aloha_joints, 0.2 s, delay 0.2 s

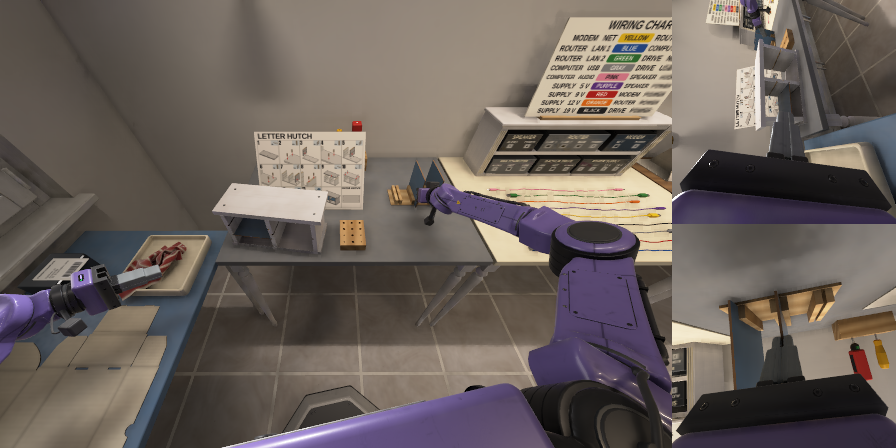R joints 91 54 61 68 37 24 -117, 734 -461 90, 81 -14 -57, 17 98 0, 3. L joints 132 105 38 103 -11 -64 19, 473 369 179, 48 -82 -31, -15 27 -95, 0. Torso joints 744. Base. Head -10 48. Camera 128 -14 659, 66 -12 -74, -17 -98 0
[2.295, 1.833, 0.657, 1.796, -0.188, -1.123, 0.326, 0.00, 1.592, 0.936, 1.062, 1.192, 0.649, 0.422, -2.034, 0.03, 0.744, 0.000, 0.000, 0.000, -0.176, 0.839]

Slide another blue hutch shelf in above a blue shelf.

[2.294, 1.835, 0.660, 1.797, -0.189, -1.124, 0.329, 0.00, 1.639, 0.971, 1.051, 1.253, 0.657, 0.459, -2.065, 0.01, 0.744, 0.000, 0.000, 0.000, -0.175, 0.839]
